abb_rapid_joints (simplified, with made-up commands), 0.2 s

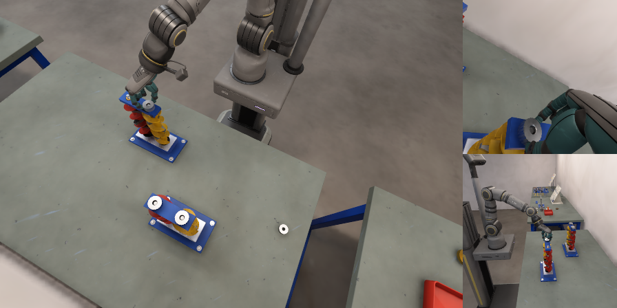R joints 7 -1 -13 117 -20 29 30, 458 -158 1014, 1 0 -100, 82 -58 1, 14, tips 7 20 104, 14 57 105, 5 38 52. Torso joints 524. Base. Camera 707 188 1502, -41 -12 -90, -44 89 8
MoveAbsJ [6.7,-1.4,-12.6,117.5,-20.2,29.1,30.5], v10, fine, tool0;
g_MoveTo 14.2;
Set_thumb [7.4,20.4,103.9];
Set_index [14.0,56.6,105.5];
Set_middle [5.4,37.8,52.3];
Set_torso [523.8];
Set_base [0.0,0.0,0.0];

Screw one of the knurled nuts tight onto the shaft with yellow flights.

MoveAbsJ [6.8,-1.5,-13.5,117.5,-14.0,28.4,21.0], v20, fine, tool0;
g_MoveTo 16.1;
Set_thumb [9.6,18.5,103.9];
Set_index [13.9,57.6,105.5];
Set_middle [5.4,37.8,52.2];
Set_base [0.0,0.1,0.0];
